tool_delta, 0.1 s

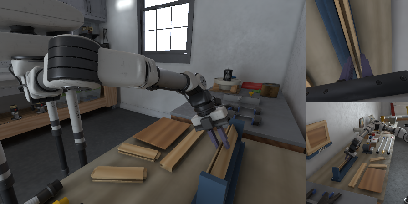R 232 290 443, 42 86 -29, 71 -51 -49, 19. Base. Camera 1188, 0 30 95, 100 0 0

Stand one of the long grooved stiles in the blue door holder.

R499508502528500500481 B500500500
